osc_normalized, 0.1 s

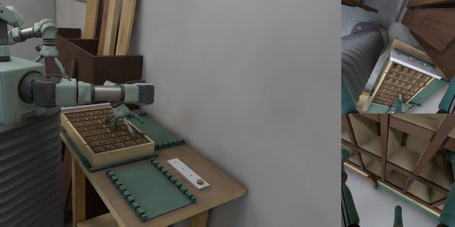R 461 -318 60, 14 -47 -87, 71 66 -25, 142, tips 0 -95 138, 83 48 138, -82 48 139. L 445 210 265, 0 -1 -100, 89 45 0, 142, tips 0 109 127, 95 -55 129, -95 -55 129. Base. Camera -691 -1046 715, 85 38 -37, 44 -89 11

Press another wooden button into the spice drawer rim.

[0.003, -0.005, 0.002, -0.009, -0.002, 0.000, -1.00, 0.000, 0.000, 0.000, 0.000, 0.000, 0.000, 0.000, 0.000, 0.000, 0.000, 0.000, 0.000, 0.000, 0.000, 0.000, -1.00, 0.000, 0.000, 0.000, 0.000, 0.000, 0.000, 0.000, 0.000, 0.000, 0.000, 0.000, 0.000]
